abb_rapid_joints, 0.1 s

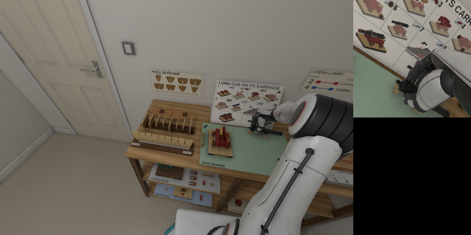R joints 28 34 94 35 26 -66, 704 -261 848, 1 0 -100, 100 -6 1, 26, tips 22 42 176, 34 90 178, 9 89 178, -13 58 84, -30 58 76. Torso joints 467. Base. Camera 23 166 1538, 71 9 -70, 13 -99 0
MoveAbsJ [28.4,33.6,94.4,35.2,26.1,-66.2], vmax, fine, tool0;
g_MoveTo 26.3;
Set_thumb [21.7,41.9,176.5];
Set_index [33.6,89.8,177.7];
Set_middle [8.6,89.3,177.9];
Set_ring [-13.5,57.8,83.8];
Set_little [-30.2,57.8,76.0];
Set_torso [467.3];
Set_base [0.0,0.0,0.0];

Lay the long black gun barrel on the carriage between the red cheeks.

MoveAbsJ [28.4,32.7,94.0,32.6,27.2,-64.2], vmax, fine, tool0;
g_MoveTo 11.7;
Set_thumb [24.5,72.4,166.5];
Set_index [31.7,76.0,173.2];
Set_middle [8.2,74.7,171.8];
Set_ring [-14.5,58.7,80.4];
Set_little [-30.2,58.7,73.4];
Set_base [-0.1,0.0,0.0];
